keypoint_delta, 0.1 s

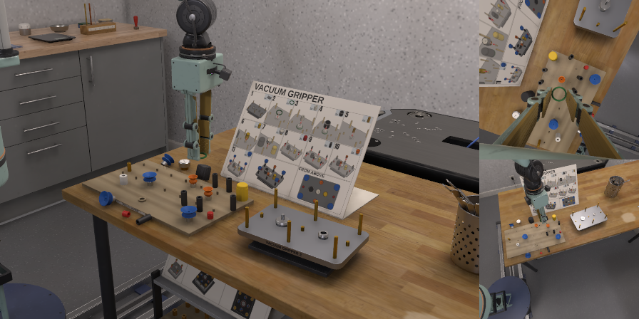R -105 496 1321, -1 100 1, -45 1 -89, 41. Base. Camera 650, 0 37 93, 100 0 0

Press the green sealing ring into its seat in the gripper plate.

R533501463500500489508500507 B500500500
